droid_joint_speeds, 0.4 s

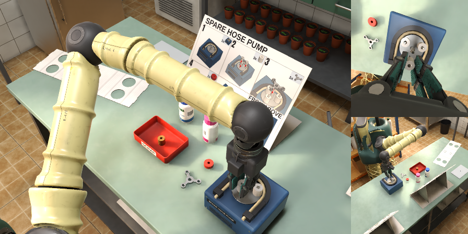R joints 118 14 -114 123 58 -88 -85, 142 -701 163, 0 0 -100, -83 -56 0, 20. Torso joints 455. Camera -319 -485 956, 67 -9 -74, -19 -98 -5

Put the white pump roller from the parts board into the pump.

[0.00, 0.01, 0.02, 0.01, 0.02, 0.02, -0.01, 0.86, 0.000]
